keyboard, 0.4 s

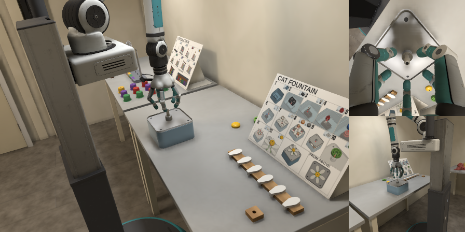R -110 520 1152, 0 100 0, 98 0 21, 73, tips 0 -45 146, 42 -14 146, 26 36 146, -26 36 147, -42 -14 147. Base. Camera 686, -6 45 89, 99 14 0

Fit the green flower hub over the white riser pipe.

> d2 z2
